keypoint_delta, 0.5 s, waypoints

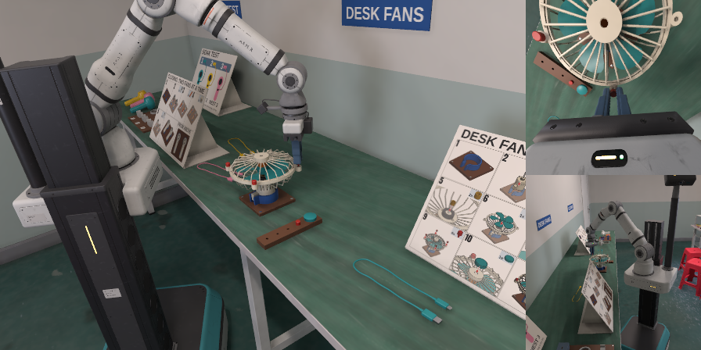R 48 461 963, 0 100 0, 23 0 97, 11. Base. Camera 603, -5 46 88, 99 11 0

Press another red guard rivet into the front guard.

R500508500503500510498500489 B500500500
